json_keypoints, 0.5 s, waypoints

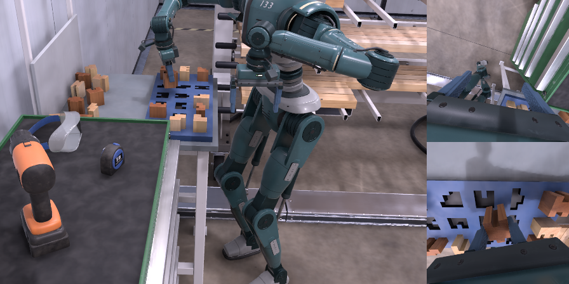R 331 -250 89, -17 3 -99, -19 -98 0, 40. L 300 340 233, 0 0 -100, 94 -34 0, 110. Base. Camera 915 1345 825, -38 -77 -52, -91 42 4
{"right": {"points": [351.0, -254.1, 207.2, 336.4, -221.2, 88.9, 325.2, -279.7, 89.0]}, "left": {"points": [300.3, 340.1, 353.2, 361.4, 317.5, 233.3, 239.4, 362.3, 233.2]}, "base": [0.0, 0.0, 0.000]}

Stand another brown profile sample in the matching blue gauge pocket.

{"right": {"points": [321.4, -216.3, 199.4, 312.7, -183.0, 81.2, 291.5, -233.3, 81.2]}, "left": {"points": [300.5, 339.9, 353.3, 361.6, 317.3, 233.4, 239.6, 362.1, 233.2]}, "base": [0.0, 0.3, 0.000]}
